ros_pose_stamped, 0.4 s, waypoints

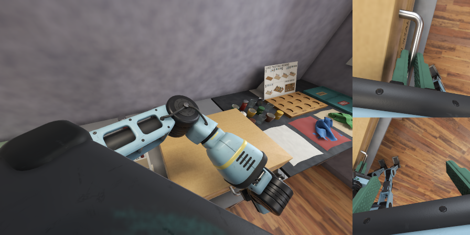R 409 -434 1237, 0 0 -100, 0 -100 0, 110. L 347 -159 904, 36 -8 -93, -69 -70 -21, 12. Base. Head 26 43. Camera 87 36 1447, 66 32 -68, 43 -90 0
right_pose: {position: {x: 0.4095, y: -0.4340, z: 1.2373}, orientation: {x: -1.000, y: 0.000, z: 0.000, w: 0.000}}
right_gripper: {position: 0.1100}
left_pose: {position: {x: 0.3467, y: -0.1594, z: 0.9043}, orientation: {x: -0.903, y: 0.388, z: -0.183, w: 0.036}}
left_gripper: {position: 0.0117}
base: {forward: 0.0000, left: 0.0000, turn_left: 0.000}
head: {pan: 0.449, tilt: 0.751}

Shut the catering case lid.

right_pose: {position: {x: 0.4093, y: -0.4340, z: 1.2376}, orientation: {x: -1.000, y: 0.000, z: 0.000, w: 0.000}}
left_pose: {position: {x: 0.3462, y: -0.1586, z: 0.9043}, orientation: {x: -0.903, y: 0.388, z: -0.183, w: 0.036}}
left_gripper: {position: 0.0267}
base: {forward: 0.0002, left: -0.0001, turn_left: 0.000}
head: {pan: 0.448, tilt: 0.752}
